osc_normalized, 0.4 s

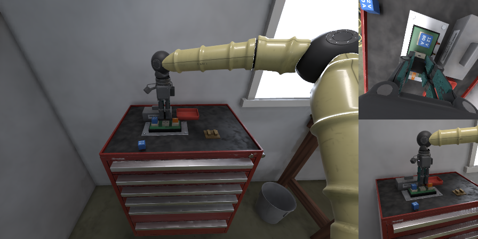R 716 77 94, 0 1 -100, 100 4 0, 27. Camera 139 1 416, 85 1 -53, 1 -100 0

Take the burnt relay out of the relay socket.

[0.002, -0.001, 0.089, 0.000, 0.000, 0.000, 1.00]
